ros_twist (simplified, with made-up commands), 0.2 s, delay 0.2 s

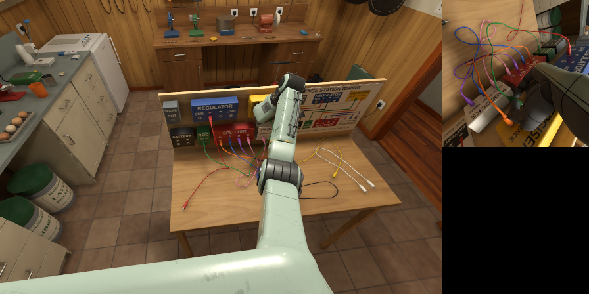R 348 760 254, 43 56 -71, -86 1 -51, 0, tips 22 42 129, 24 69 131, 8 54 76, -14 52 67. Base. Head 83 48. Camera 40 79 847, 8 66 -74, 99 -12 0

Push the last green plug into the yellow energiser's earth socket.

twist: {linear: {x: -0.007, y: -0.005, z: 0.015}, angular: {x: 0.00, y: 0.00, z: 0.00}}
gripper: {position: 0.000}
thumb: {thumb_x: 0.000, thumb_y: 0.000, thumb_z: 0.000}
index: {index_x: 0.000, index_y: 0.000, index_z: 0.000}
middle: {middle_x: 0.000, middle_y: 0.000, middle_z: 0.000}
ring: {ring_x: 0.000, ring_y: 0.000, ring_z: 0.000}
cmd_vel: {linear: {x: 0.000, y: 0.000}, angular: {z: 0.00}}
head: {pan: 0.00, tilt: 0.00}
